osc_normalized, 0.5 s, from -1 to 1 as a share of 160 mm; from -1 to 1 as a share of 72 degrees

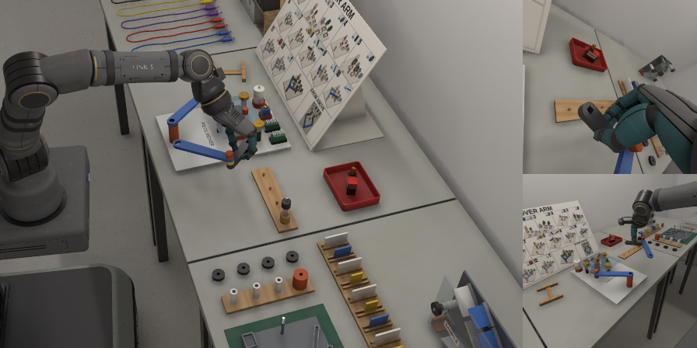R 527 -71 103, 0 0 -100, 77 -64 0, 12, tips 13 26 104, 16 50 105, 4 50 105. Camera 353 -1159 1134, 14 69 -71, 99 -16 4

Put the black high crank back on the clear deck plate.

[-0.023, 0.388, 0.011, -0.001, 0.001, 0.040, 0.99, 0.000, 0.000, 0.000, 0.000, 0.000, 0.000, 0.000, 0.000, 0.000]
